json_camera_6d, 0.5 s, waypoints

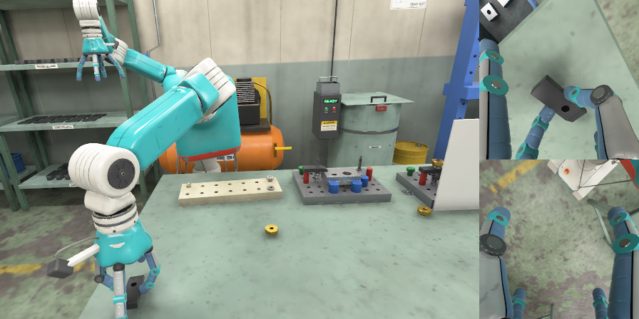R -494 -296 1018, 4 93 36, 27 34 -90, 126, tips 0 -73 123, 72 0 123, 0 72 123, -72 0 123. L -175 213 470, 5 93 36, -99 10 -12, 17, tips 0 16 122, 83 0 119, 0 -15 123, -75 0 122. Base. Camera 395, -4 -93 -36
{"right": {"position": [-0.494, -0.296, 1.018], "rotation": [0.961, -0.138, 0.241, 0.275, 0.339, -0.900], "gripper": 0.126, "thumb": [0.000, -0.073, 0.123], "index": [0.072, 0.000, 0.123], "middle": [0.000, 0.072, 0.123], "ring": [-0.072, 0.000, 0.123]}, "left": {"position": [-0.175, 0.213, 0.470], "rotation": [0.149, 0.353, -0.924, -0.988, 0.096, -0.122], "gripper": 0.017, "thumb": [0.000, 0.016, 0.122], "index": [0.083, 0.000, 0.119], "middle": [0.000, -0.015, 0.123], "ring": [-0.075, 0.000, 0.122]}, "base": [0.000, 0.000, 0.000]}

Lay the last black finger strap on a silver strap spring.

{"right": {"position": [-0.494, -0.296, 1.018], "rotation": [0.961, -0.137, 0.241, 0.274, 0.338, -0.900], "gripper": 0.126, "thumb": [0.000, -0.073, 0.123], "index": [0.072, 0.000, 0.123], "middle": [0.000, 0.072, 0.123], "ring": [-0.072, 0.000, 0.123]}, "left": {"position": [-0.184, 0.141, 0.488], "rotation": [0.319, 0.330, -0.888, -0.947, 0.153, -0.283], "gripper": 0.003, "thumb": [0.000, -0.007, 0.108], "index": [0.083, 0.000, 0.119], "middle": [0.000, 0.016, 0.099], "ring": [-0.075, 0.000, 0.122]}, "base": [0.000, 0.000, 0.000]}
